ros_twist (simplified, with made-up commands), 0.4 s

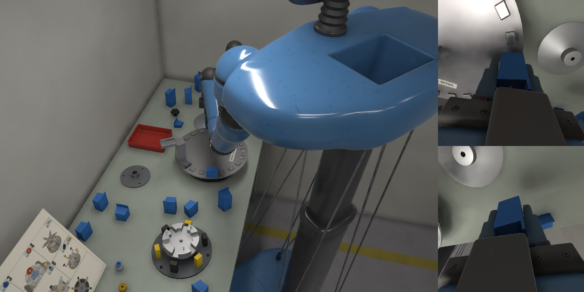R 658 -197 145, 0 0 -100, 65 -76 0, 39. L 553 -3 130, 0 0 -100, 84 -55 0, 39. Base. Camera -512 697 1159, 60 -42 -68, -56 -83 2

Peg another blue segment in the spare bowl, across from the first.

right_twist: {linear: {x: 0.006, y: -0.008, z: -0.002}, angular: {x: 0.01, y: 0.01, z: -0.01}}
right_gripper: {position: 0.029}
left_twist: {linear: {x: -0.004, y: -0.009, z: -0.002}, angular: {x: 0.01, y: 0.00, z: 0.02}}
left_gripper: {position: 0.000}
cmd_vel: {linear: {x: 0.000, y: 0.000}, angular: {z: 0.000}}
